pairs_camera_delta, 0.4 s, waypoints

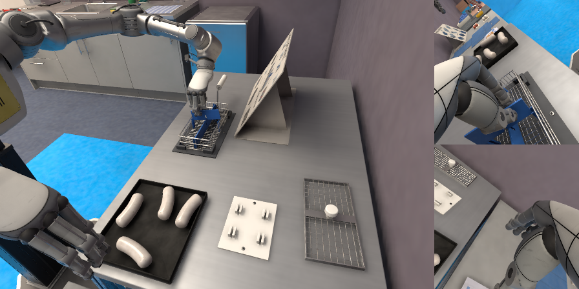R -219 138 368, 7 77 63, 95 13 -26, 104, tips 9 -10 133, 25 112 135, 7 113 135, -11 113 131. L -69 -119 941, 5 84 54, 32 -53 79, 0, tips 17 -43 134, 22 -57 136, 6 -56 134, -12 -47 60. Base. Camera 583, -7 -77 -63

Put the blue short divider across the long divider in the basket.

R: position x=+0 y=+0 z=+0 rotation rx=+0.0 ry=+0.0 rz=+0.0 | L: position x=+0 y=+4 z=+3 rotation rx=+0.0 ry=-0.1 rz=+0.0 grip=+1 thumb thumb_x=+7 thumb_y=-26 thumb_z=-12 index index_x=-1 index_y=+16 index_z=-6 middle middle_x=-1 middle_y=+10 middle_z=-5 ring ring_x=+0 ring_y=+0 ring_z=+0 | base forward=+0 left=+0 turn_left=+0.0
